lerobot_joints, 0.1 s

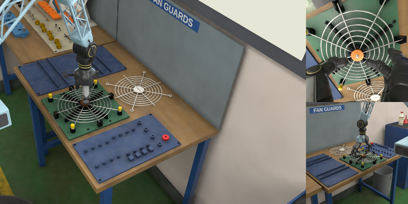R joints 3 40 8 121 -14 21 -44, 593 36 72, -3 0 -100, 49 87 -2, 46, tips 0 -36 158, 30 95 176, 0 34 159, -30 94 176. Torso joints 637. Camera -142 -1101 1164, 57 53 -63, 74 -67 11
{"j1.pos": 2.6, "j2.pos": 40.4, "j3.pos": 7.6, "j4.pos": 121.4, "j5.pos": -14.5, "j6.pos": 20.6, "j7.pos": -43.7, "grip.pos": 30, "thumb_x.pos": 0.0, "thumb_y.pos": -35.8, "thumb_z.pos": 157.9, "index_x.pos": 30.3, "index_y.pos": 94.7, "index_z.pos": 176.1, "middle_x.pos": 0.0, "middle_y.pos": 33.6, "middle_z.pos": 159.5, "ring_x.pos": -30.3, "ring_y.pos": 94.3, "ring_z.pos": 176.2, "t1.pos": 636.8}

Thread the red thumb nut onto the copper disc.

{"j1.pos": 2.7, "j2.pos": 37.8, "j3.pos": 7.9, "j4.pos": 121.5, "j5.pos": -12.8, "j6.pos": 23.3, "j7.pos": -45.1, "grip.pos": 31, "thumb_x.pos": 0.0, "thumb_y.pos": -36.1, "thumb_z.pos": 158.0, "index_x.pos": 30.3, "index_y.pos": 112.4, "index_z.pos": 166.8, "middle_x.pos": 0.0, "middle_y.pos": 33.7, "middle_z.pos": 159.4, "ring_x.pos": -30.3, "ring_y.pos": 114.6, "ring_z.pos": 164.8, "t1.pos": 637.1}
